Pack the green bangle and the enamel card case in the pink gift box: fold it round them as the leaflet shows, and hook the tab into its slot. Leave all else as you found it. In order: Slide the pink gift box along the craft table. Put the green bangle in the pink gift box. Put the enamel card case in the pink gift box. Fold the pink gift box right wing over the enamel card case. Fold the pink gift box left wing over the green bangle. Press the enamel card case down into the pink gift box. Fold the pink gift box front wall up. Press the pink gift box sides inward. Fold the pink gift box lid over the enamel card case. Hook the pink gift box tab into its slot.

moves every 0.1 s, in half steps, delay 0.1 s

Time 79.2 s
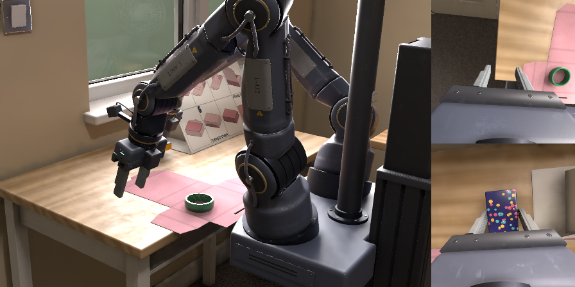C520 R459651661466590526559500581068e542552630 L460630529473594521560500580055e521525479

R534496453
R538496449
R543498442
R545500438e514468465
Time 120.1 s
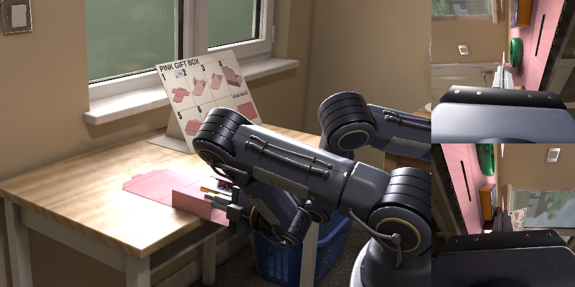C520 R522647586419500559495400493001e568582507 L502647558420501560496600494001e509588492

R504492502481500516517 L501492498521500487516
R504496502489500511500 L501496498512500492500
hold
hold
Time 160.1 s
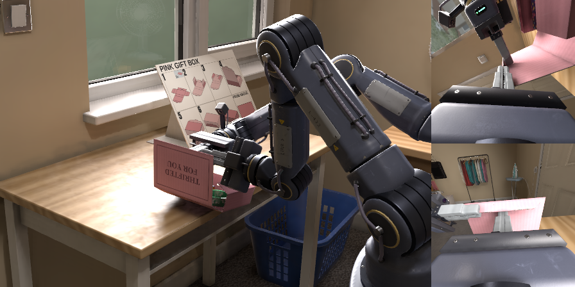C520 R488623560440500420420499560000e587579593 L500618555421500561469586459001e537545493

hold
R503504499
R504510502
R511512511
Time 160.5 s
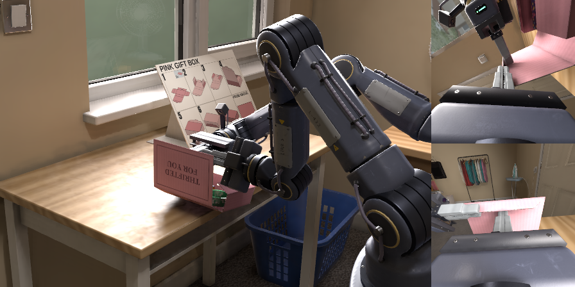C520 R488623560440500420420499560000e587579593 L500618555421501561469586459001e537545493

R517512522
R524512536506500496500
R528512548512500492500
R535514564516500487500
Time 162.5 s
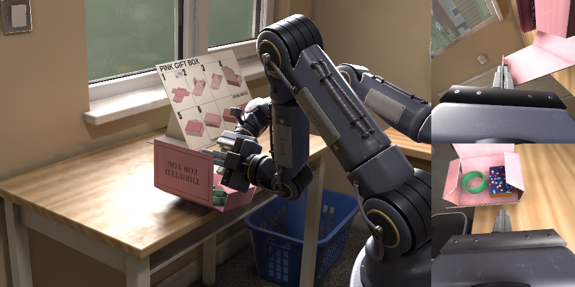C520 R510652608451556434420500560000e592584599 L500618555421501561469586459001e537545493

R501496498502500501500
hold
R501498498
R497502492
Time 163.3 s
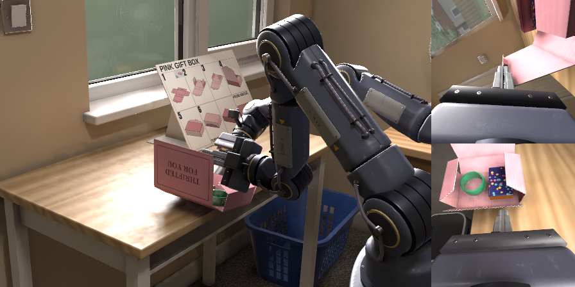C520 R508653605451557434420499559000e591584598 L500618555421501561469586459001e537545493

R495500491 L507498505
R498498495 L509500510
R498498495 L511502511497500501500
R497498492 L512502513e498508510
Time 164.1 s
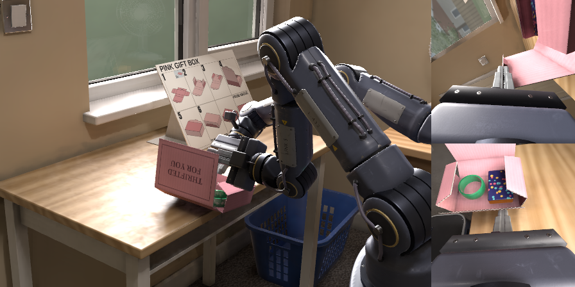C520 R506653602451557434420499560000e589584597 L503619560420501561469585458001e537547497

R497496492 L516508515
R497498492 L517510518
R499500493 L517510518
R499500493 L518510518497502501500
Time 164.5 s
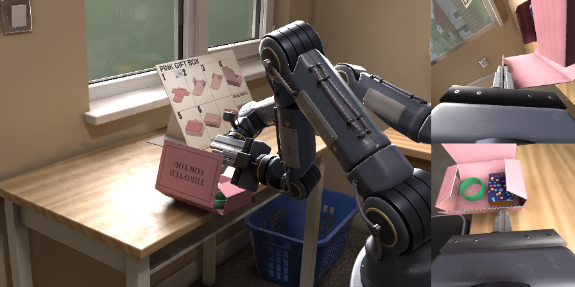C520 R505653601451557434420499560000e589583597 L506621563421501561468585457001e539549501

R499498493 L520512521
R499496493 L522512526
R498498495 L522510526498500499500
R498498495 L522510526
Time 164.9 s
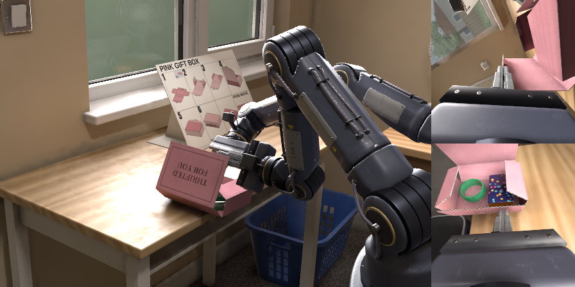C520 R504653600451557434420499560000e589583597 L510624568421501561467584457001e540552506

R498498495 L523512524497500501500
R499496493 L521514524e504522523
R499496493 L519516523
R498498495 L517516522498502499500
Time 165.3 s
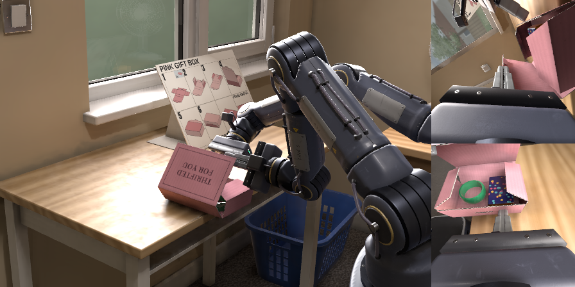C520 R504653600451557434420499560000e588583596 L514627573420501560467583455001e543555511

R498498495 L518516520
R498498495 L517516518
R499498493 L514518514
R499498493 L512518513499502502500
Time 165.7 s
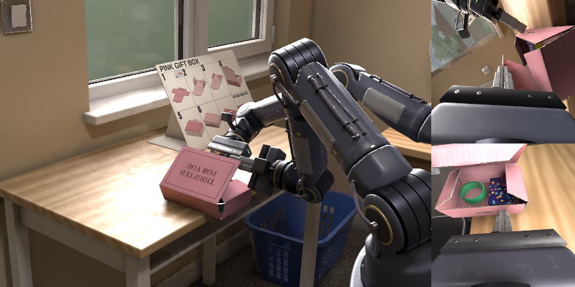C520 R503653599451557434420499560000e588583596 L517630578421501561467583455001e544559515

L513516512
R498498495 L511514511498500499500
L510512508
L507508505
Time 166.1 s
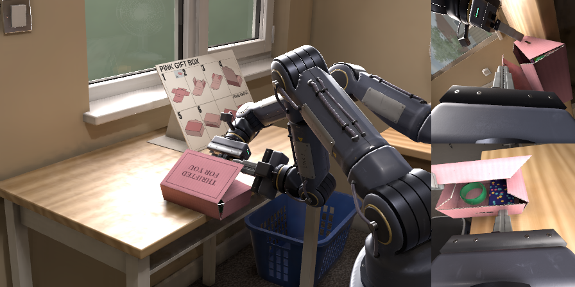C520 R503653599451557434420499560000e588583596 L519634580420501561466582454001e546562519

hold
hold
hold
L505508504
L511516511
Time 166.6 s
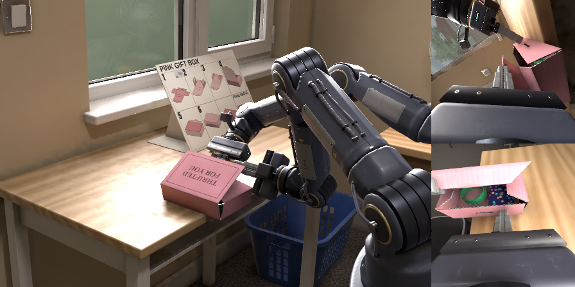C520 R503653598451557434420499559000e588583596 L519635581421501561466582454001e546563520

L514520514
L512520513
L509516510
L508516507
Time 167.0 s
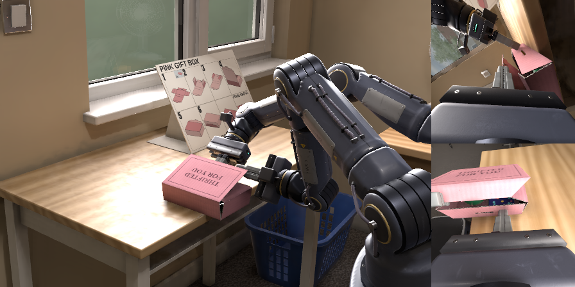C520 R503653598451557434420499560000e588583596 L522639584420501561466582454001e548567523

L506516507e497520507
L506518507
L506516507
L504512506
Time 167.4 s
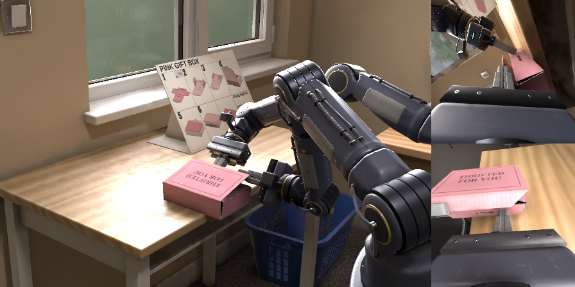C520 R503653599451557434420499560000e588583596 L523642586420501561466582454001e548571525

L503508503
hold
hold
hold
L498490495501502498500
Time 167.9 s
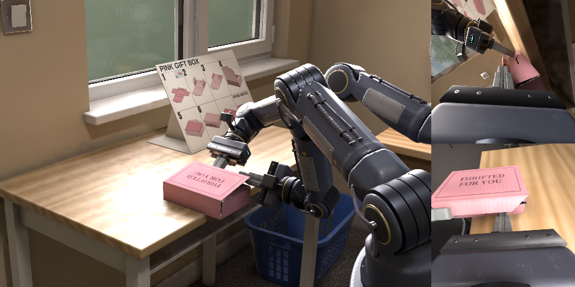C520 R503653599451557434420499560000e588583596 L523644587420501561466582454001e549573526

L495480491504502495500
L494476489507502494500
R501498498e493502495 L494478489504500495500
R509492506497500501500 L494478489504500495500
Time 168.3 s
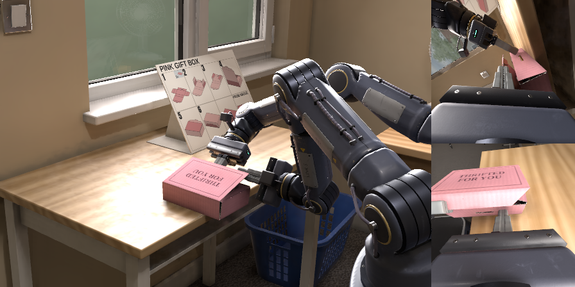C520 R503653598451557434420499560000e588583596 L522640585421501561468584457001e548570524

R515486510494500504500 L494478489504500495500
R521484517493500506500 L495478487506500496500
R521480513491500507500 L493476486506500496500
R514472502488500508500 L491476485507500494500e484486481
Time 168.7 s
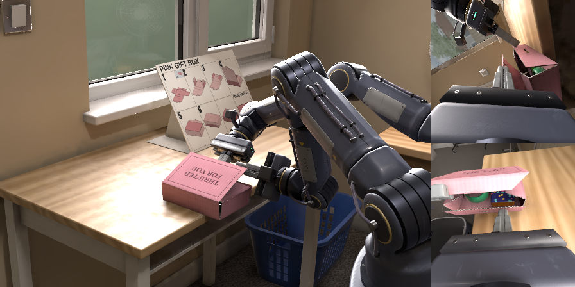C520 R506651601449553432420499560000e589583597 L521636583421501561470587460001e546566521

R508464490485500511500 L491476485507500494500
R504456484483500515500 L489474485510500491500
R506450481481500516500 L489474485513500488500
R506450481481500516500 L488472482519498486500
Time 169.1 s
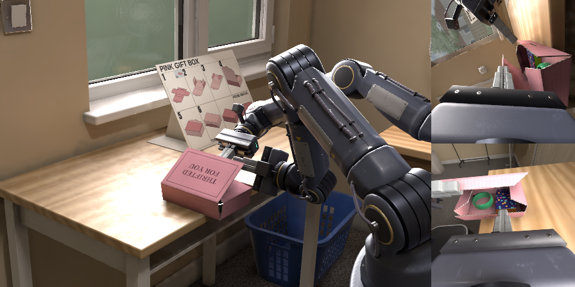C520 R507644600445540427420499560000e593581600 L519631580421501561474590466001e543562517

R504456484482500512500 L489476480519500486500
R498464480485500511500 L487474479519500486500
R492468473485500511500 L485476479519500486500
R486466466484500513500 L485476479519500484500
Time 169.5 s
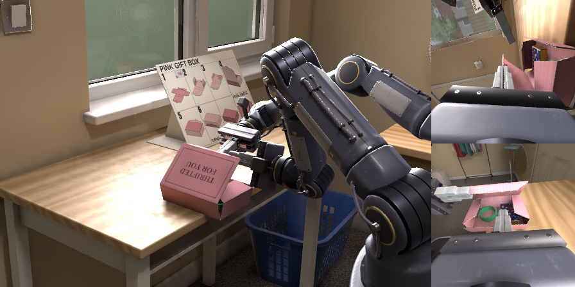C520 R507635596442526423420499560000e596580602 L516626577421501561484596478001e540558512

R482464460481500514500 L484480476519500486500e475492466
R481460458481500516500 L486480477519500486500
R481460458481500516500 L484480476519500486500
R484460461481500514500e493502495 L486480477524500484500
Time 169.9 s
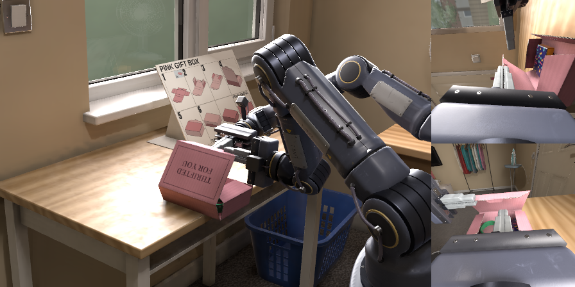C520 R503628588440510420420499560000e597580602 L513622573421501561494599491001e536556505

R486470464485500509500 L486484477527500481500
R486482471491500505500 L485484479528500479500
R483492472497500503500 L485484479528500479500
R481498468 L486484477528500479500
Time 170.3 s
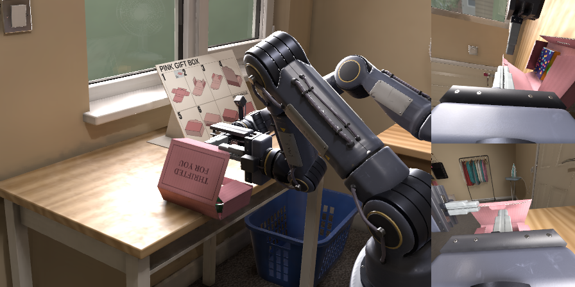C520 R500623582440499420420500560000e596580601 L510619568421500561508599509001e532554499

R478498463 L485486474528500479500
R479498466 L486488475528500479500e475502466
R481498468 L485488474528498479500
R485498474 L484488476528500479500
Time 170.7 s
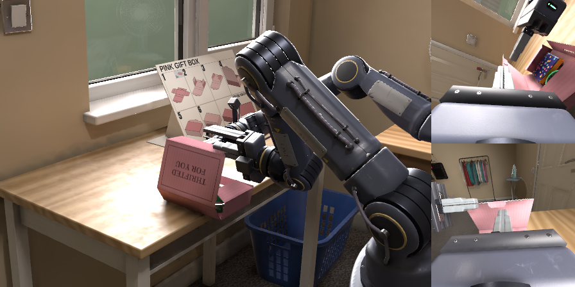C520 R496623575440499420420500560000e593580599 L506616564421500561522593529001e527553492

R487496479 L486490477527500481500
R487496479 L491494485518500488500
R486496477
R488498478
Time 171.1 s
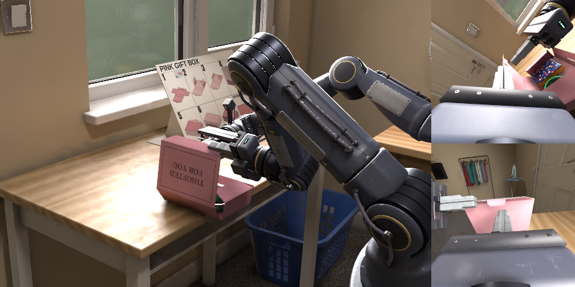C520 R492623571440499420420500560000e591580597 L504615560421500561532585542001e524553486

R489498480
R494498489
hold
hold
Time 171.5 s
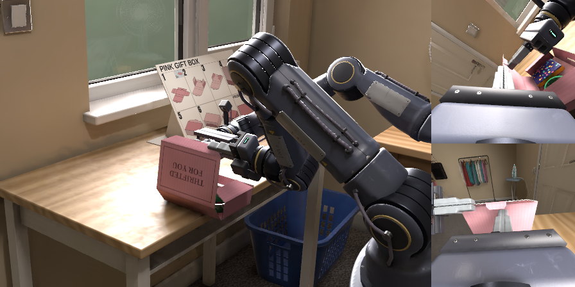C520 R490623568440499420420500560000e589580596 L504615560421500561532585542001e524553486

hold
R501494498
R501488498
R504488502
R508490507
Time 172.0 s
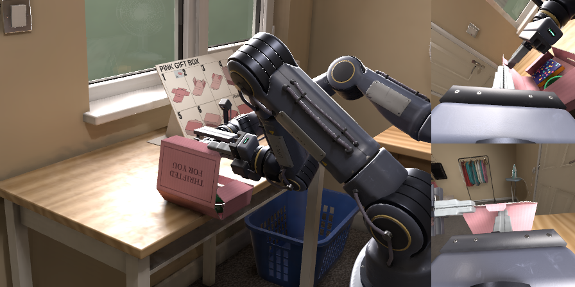C520 R490621568440499420420500560000e589580596 L504615560421500561532585542001e524553486

R509492510
R509492510
R508490507
R507490505
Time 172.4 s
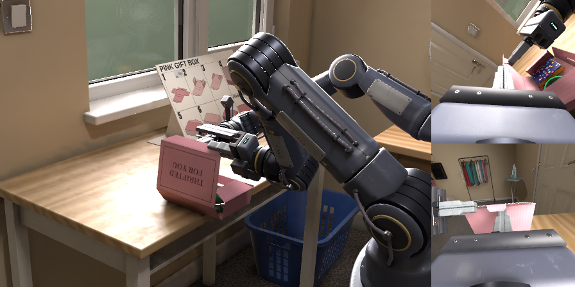C520 R492620570440499420420500560000e591579597 L504615560421500561532585542001e524553486

R504492502
hold
hold
L503498499
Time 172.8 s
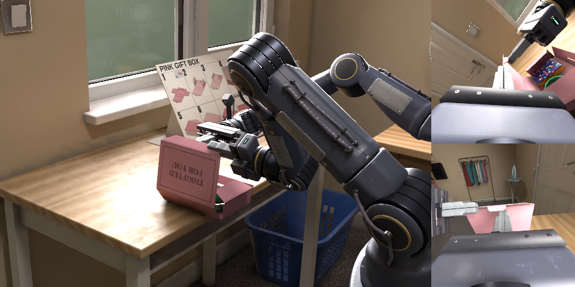C520 R492619571440499420420500560000e591578597 L504615560421500561532585542001e524553486

hold
hold
R503502499
R503508499
R503512499
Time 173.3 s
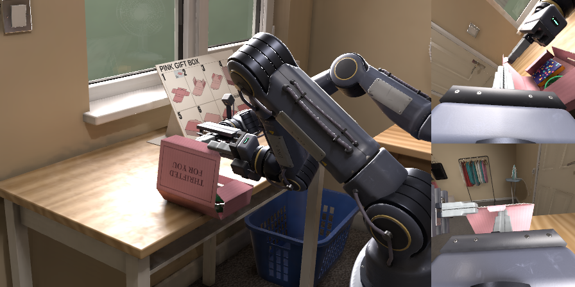C520 R492619571440499420420500560000e591578597 L504615560421500561532585542001e524553486

R501512498
hold
R501502498
hold
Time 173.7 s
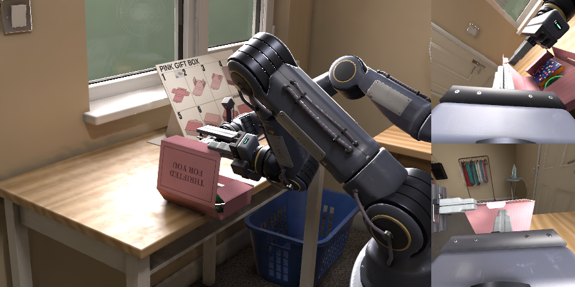C520 R492622571440499420420500560000e591580597 L504615560421500561532585542001e524553486

hold
R508496507
R514492514
R514486514
R507482505
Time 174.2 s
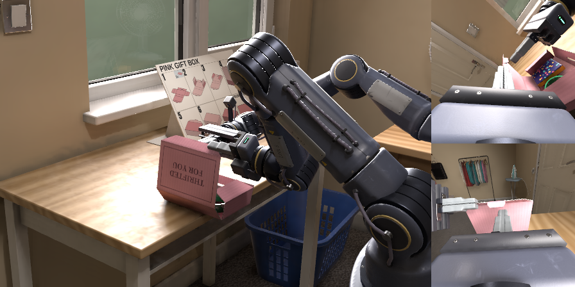C520 R494621573440499420420500560000e592579598 L504615560421500561532585542001e524553486

R500486496
R493492486
R490496483
R491498485e487500488
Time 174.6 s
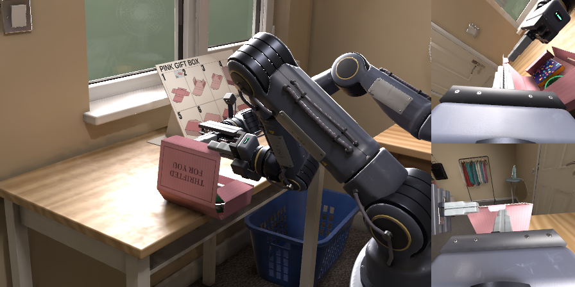C520 R493619572440499420420500560000e592578598 L504615560421500561532585542001e524553486

R496498490
R499498493
hold
hold
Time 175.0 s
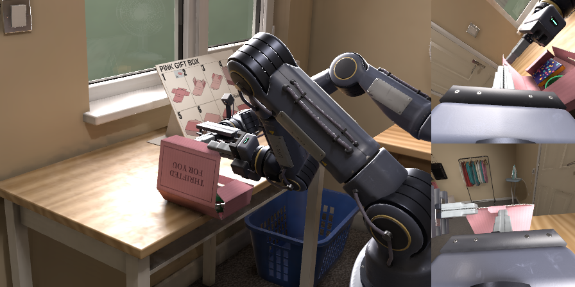C520 R492619570440499420420500560000e591578596 L504615560421500561532585542001e524553486

hold
hold
hold
R505498504
R509498510
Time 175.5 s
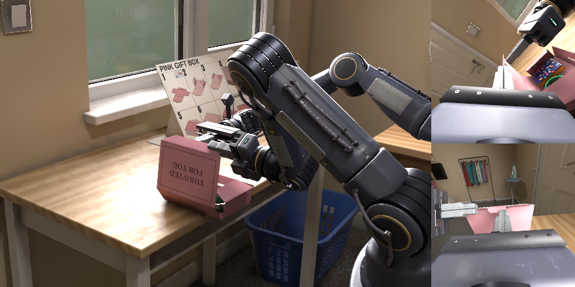C520 R492619570440499420420500560000e591578596 L504615560421500561532585542001e524553486

R514500514
R514502514
R510502508
hold
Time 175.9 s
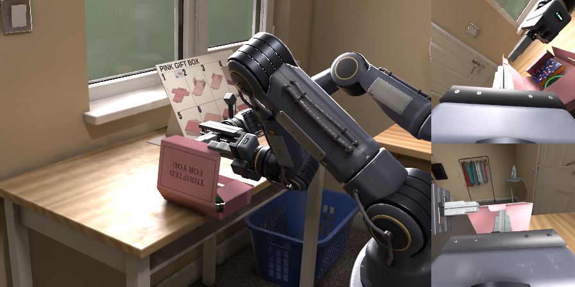C520 R494619573440499420420500560000e592578597 L504615560421500561532585542001e524553486

hold
R519506523503500497500
R534514548506500496500 L503498499
R542518562509500495500 L508500507491500507500
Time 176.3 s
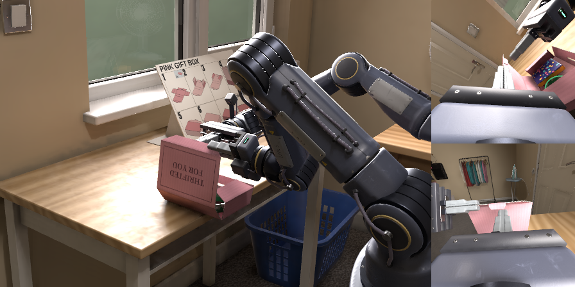C520 R495620575440500420420500560000e593578598 L504615560421500561532585542001e524553486

R538520556509500495500 L515502517481500514500
R529526551512500492500 L518506520477500519500
R522534546516500487500 L518508518477500519500
R521542545519500484500 L517508518477500519500e512506529
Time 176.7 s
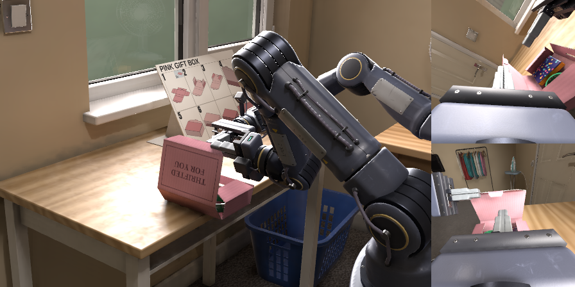C520 R502625587440508420420499560000e597579601 L506616563421500561525591533001e526553490

R524546547522500483500 L517508518475500518500
R522544546521500485500 L517510518475500518500
R517534537519500486500 L515510517478500517500
R511534526518500488500 L515512517475502518500
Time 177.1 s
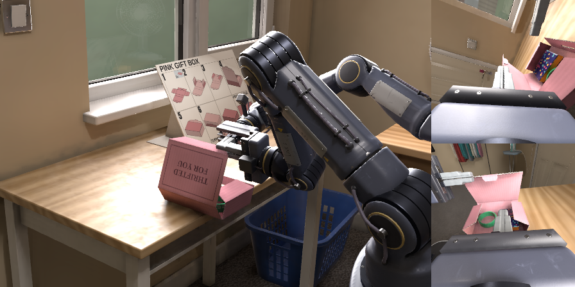C520 R507634597442526423420500560000e597580602 L509618567421500561513598517001e530553496

R504536517518500488500 L516510515475502518500
R500542511518500488500 L516512515478500517500
R497546512519500486500 L515514517479500515500
R499546513519500486500 L515514517479500515500e513514527
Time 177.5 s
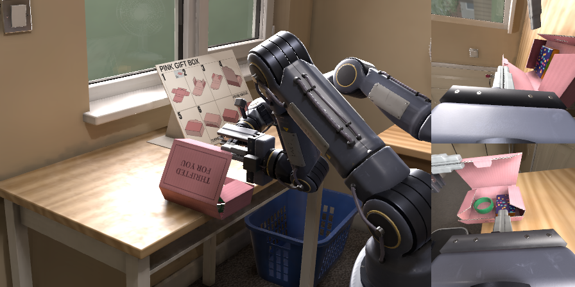C520 R508642602445540427420499560000e595581601 L512621571421500561500600500001e534554502

R498540510516500487500 L515514517481500516500
R494534498515500489500 L514516519483500515500
R488530487513500490500 L514516519482500512500
R485516483 L516518515482500512500
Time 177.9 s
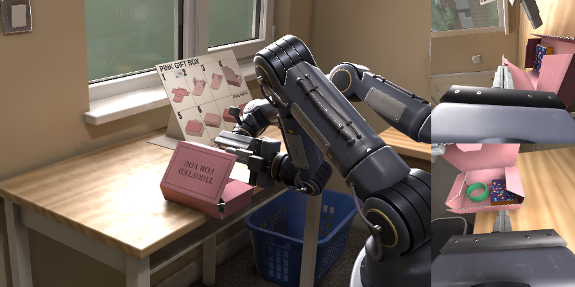C520 R507651604449553432420500560000e591583599 L515624575421500561489598486001e537557508

R489508485e484504487 L516520515481500514500
R489500485502500501500 L516522515481500514500
R490500481 L514520512481500514500
R492500484 L513522512481500514500
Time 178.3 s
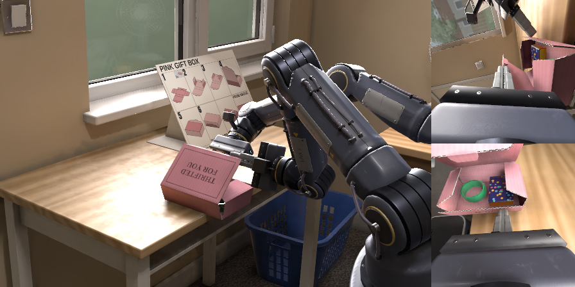C520 R504653601451557434420499560000e588583596 L517628578420501561480594473001e541559514

R493498486 L512522513482500512500
R495498491 L511526515485502511500
L516532515488502508500e509532525
L516536515491500507500
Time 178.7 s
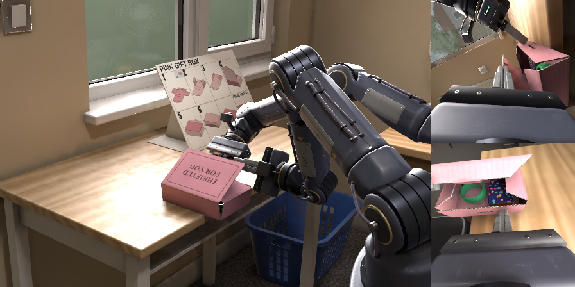C520 R503653598451557434420499560000e587583595 L520633581420501560472588462001e545563519

L516534515491500505500
L511520509494502504500
hold
hold
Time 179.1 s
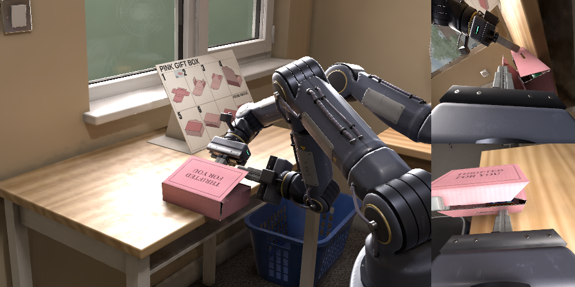C520 R503653598451557434420499560000e587583595 L522640585420500560468584457001e547569524

hold
hold
hold
R500498496
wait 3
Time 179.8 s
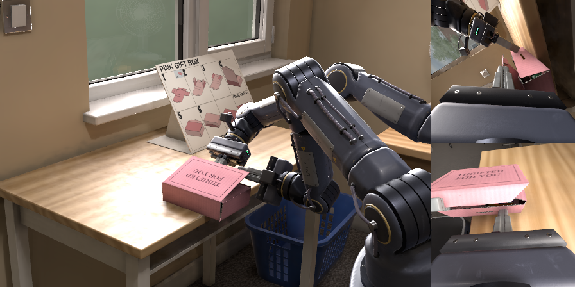C520 R503653598450557434420499560000e587582595 L522640585421501561467584457001e548569524

L502504501499500502500
L504510502497500501500
L503514503497500503500
R500500496 L503514503497500503500
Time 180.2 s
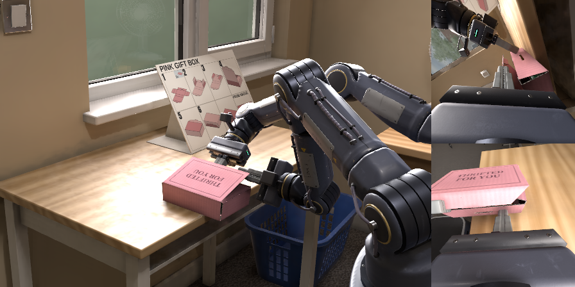C520 R503653598450557434420499560000e587582595 L523641585420501561467583456001e548570524

L503512503
R498502495 L503510503497502501500
R498502495 L503508503497502501500
L505508504
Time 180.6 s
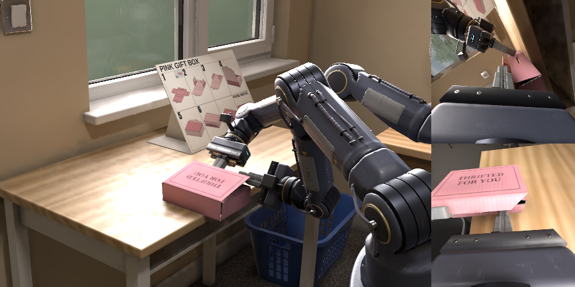C520 R502654598450557434420499560000e587583595 L523644586420500560466582454001e549572526

hold
hold
hold
L503502499495502502500
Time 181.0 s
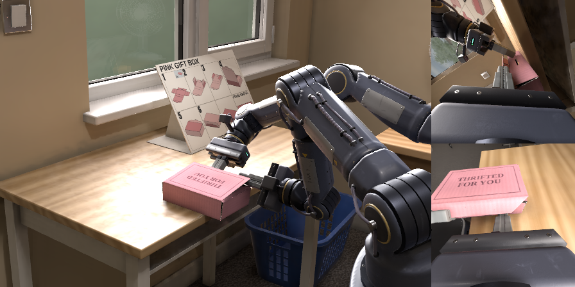C520 R502654598450557434420499560000e587583595 L523645586420500560465581453001e550574527

L503506499491502505500
L503510499491502507500
R502500501 L503510499491502507500
R517498516
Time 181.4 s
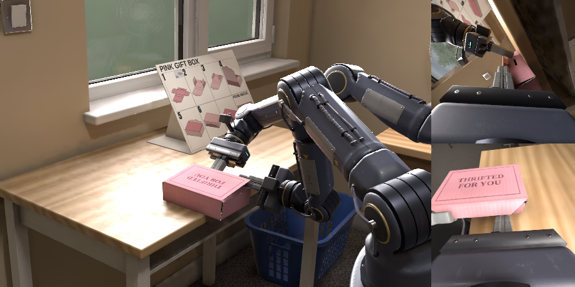C520 R502654598451557434420499560000e587583595 L523646586420500560462577449001e551574528

R533492531 L503500499497502501500
R538474528494500504500 L501502498497502503500
R530462510488500508500 L501506498494500504500
R519456495487500510500 L501510498491500505500
